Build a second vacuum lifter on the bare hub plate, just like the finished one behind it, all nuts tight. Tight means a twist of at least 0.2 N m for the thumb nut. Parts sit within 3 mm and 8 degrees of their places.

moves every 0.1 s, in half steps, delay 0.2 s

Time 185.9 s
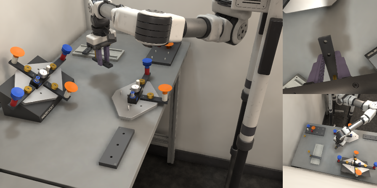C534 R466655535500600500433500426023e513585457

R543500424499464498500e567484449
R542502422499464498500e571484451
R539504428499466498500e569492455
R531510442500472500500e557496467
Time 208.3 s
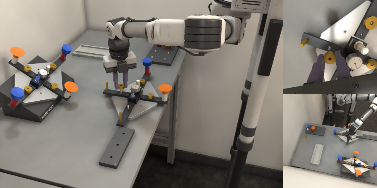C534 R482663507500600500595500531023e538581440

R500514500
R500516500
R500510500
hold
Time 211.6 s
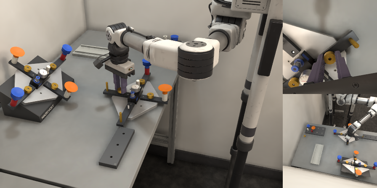C534 R481668508500600499435500576023e537598436

R500502500502610499500
R500502500500610500500e502508496
R500502500500610500500
R500502500502604499510e500508500
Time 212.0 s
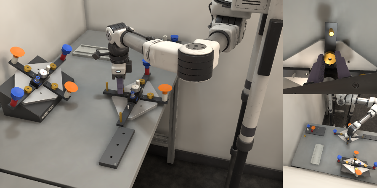C534 R481668508500600500512500599023e537599436

R500502500502566499509
hold
hold
R500500500500500500500
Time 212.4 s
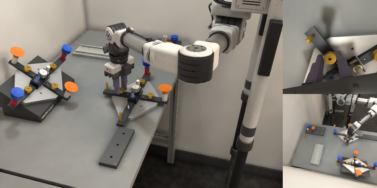C534 R481668508500600500566500575032e537601436

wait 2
R500500500500454500500
R500500500500408500500e503490498
R500500500500390500500
R502500499500390500500
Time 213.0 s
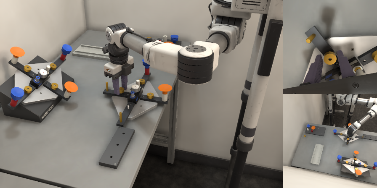C534 R481668508500600500556500583032e537601436

R500500500500390500500e502494499
R500500500500390500500
R500500500499390498500e496488505
R500500500499390498500
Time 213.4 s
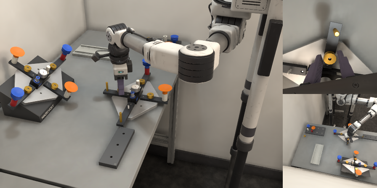C534 R482669508500600500477500597032e537600436

R500500500498390501500e498490504
R500500500500390500500
R500500500500390500500e499486503
R500500500500390500500
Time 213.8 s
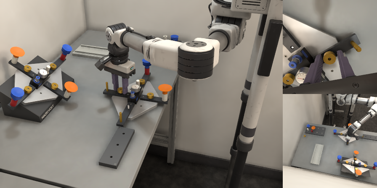C534 R482669508500600500409500541032e537597436

R500500500500390500500
R500500500500390500500e499490503
R500500500499390498500
R500500500499390498500e498484504
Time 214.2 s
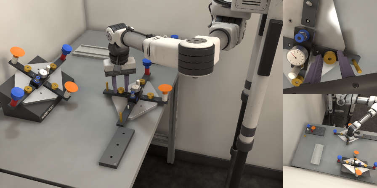C534 R481669508500600500408500460032e537595436

R500500500500390500500
R500500500500390500500e501488502
R500500500500390500500
R500500500500390500500e501488502
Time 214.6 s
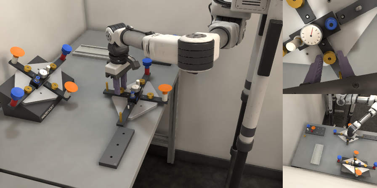C534 R482669508500600500466500406032e537592437

R500500500500390500500
R500500500500390500500e500482504
R500500500500390500500
R500500500500390500500e500482504
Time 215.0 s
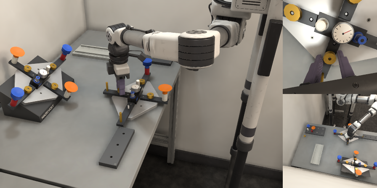C534 R481669508500600500537500407032e537591437

R500500500500390500500
R500500500500390500500e499482505
R500500500500390500500
R500500500500398500500
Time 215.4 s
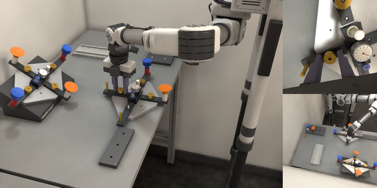C534 R482669508500600500596500474032e536586439

R500500500500436500500e500488504
R500500500500476500500
hold
R500500500500500500468
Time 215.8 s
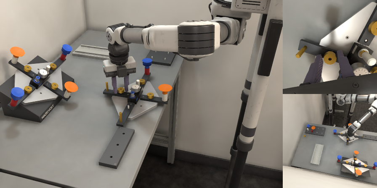C534 R481669508500600500595500531032e536584439

hold
hold
hold
hold
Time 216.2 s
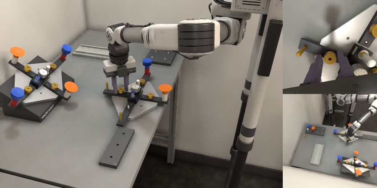C534 R482669508500600500594500533026e536583440

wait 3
R500500500500546500500
R500500500500592500500e500514496
R500500500500610500500
R500500500500610500500e500516496
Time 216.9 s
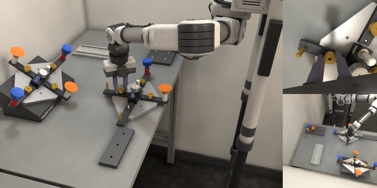C534 R482669508500600500599500510024e536585439

R500500500502610499500
R500500500502610499500e501516495
R500500500500610500500
R500500500500610500500e499510498
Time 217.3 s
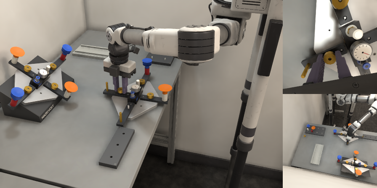C534 R482669508500600500575500434024e537589438

R500500500500610500500
R500500500500610500500e499512498
R500500500501610502500
R500500500501610502500e502512496
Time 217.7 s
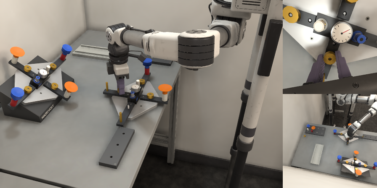C534 R482669508500600500503500400024e537592437

R500500500500610500500
R500500500500610500500e501510497
R500500500500610500500
R500500500500610500500e498508501
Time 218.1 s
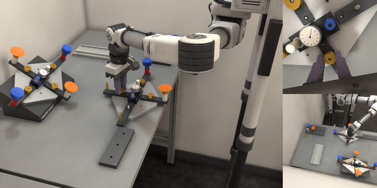C534 R482669508500600500429500430024e537595436

R500500500500610500500
R500500500500612500500e501510497
R500500500502612499500
R500500500500610500500e498504501
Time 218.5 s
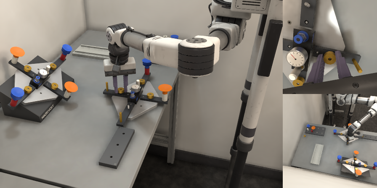C534 R482669508500600500400500504024e537597436

R500500500500610500500
R500500500500610500500e498508501
R500500500500610500500
R500500500500610500500e498506501
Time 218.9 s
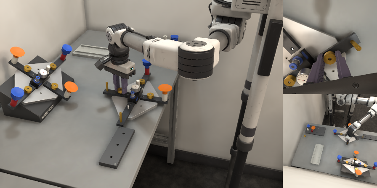C534 R482669508500600500436500577024e537599436

R500500500500610500500
R500500500500610500500e498506501
R500500500500610500500e500502500
R500500500500602500510
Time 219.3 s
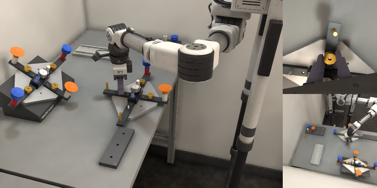C534 R482669508500600500502500600024e537600436

R500500500500564500508
R500500500500524500500
hold
hold
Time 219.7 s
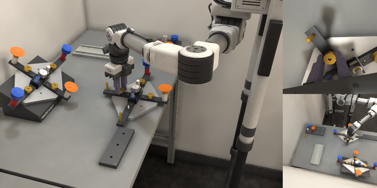C534 R482669508500600500564500577024e537601436

hold
hold
hold
R500500500500454500500e502490499
R500500500500408500500
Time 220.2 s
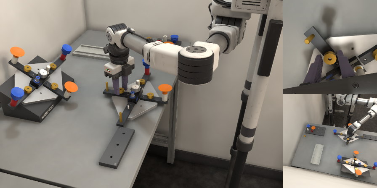C534 R482669508500600500566500575032e537601436

R500500500500392500500
R500500500500390500500e502494499
R500500500500390500500
R500500500500390500500e499486503
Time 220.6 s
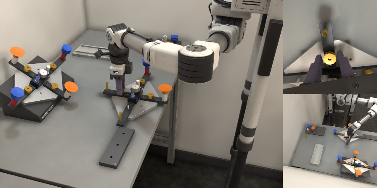C534 R482669508500600500498500600032e537600436

R500500500500390500500
R500500500500390500500
R500500500500390500500e502492499
R500500500500390500500
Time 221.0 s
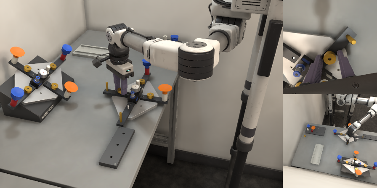C534 R482669508500600500432500574032e537598436

R500500500499390498500e498490501
R500500500500390500500
R500500500500390500500e501488502
R500500500500390500500
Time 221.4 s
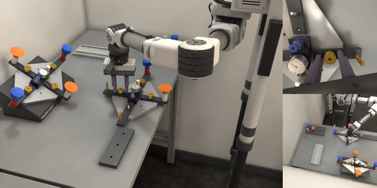C534 R482669508500600500400500490032e537597436

R500498500500390500500e499488503
R500498500500390500500
R500500500500390500500e499486503
R500502500500390500500
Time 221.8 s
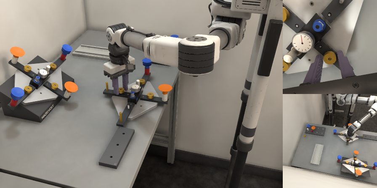C534 R482669508500600500432500427032e537595436

R500500500500390500500e501486502
R500500500502390499500
R500500500502390499500e499486505
R500500500500390500500
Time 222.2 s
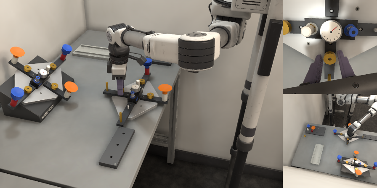C534 R482669508500600500507500400032e537592437

R500500500499390498500e499484503
R500500500500390500500
R500500500500390500500e499484505
R500500500500390500500
